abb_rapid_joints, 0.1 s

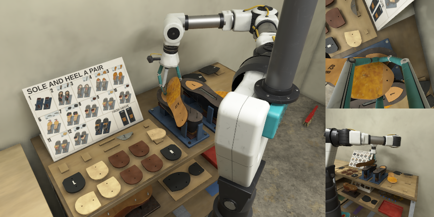R joints 85 75 -86 110 -93 83 -71, 452 -321 132, 7 6 -100, 28 -96 -4, 0, tips 0 -6 196, 2 1 195, -10 5 197. Torso joints 363. Base. Camera -67 510 823, 42 -66 -62, -84 -54 0
MoveAbsJ [84.7,75.0,-85.7,110.4,-92.6,83.2,-70.6], vmax, fine, tool0;
g_MoveTo 0.3;
Set_thumb [0.0,-5.9,195.5];
Set_index [2.4,1.1,194.9];
Set_middle [-9.6,5.4,196.6];
Set_torso [362.8];
Set_base [0.0,0.0,0.0];

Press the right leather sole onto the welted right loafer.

MoveAbsJ [84.5,74.8,-85.9,110.3,-92.9,83.0,-70.5], vmax, fine, tool0;
g_MoveTo 0.0;
Set_thumb [0.0,1.6,193.0];
Set_index [-8.7,-4.7,189.3];
Set_middle [6.2,-3.5,190.2];
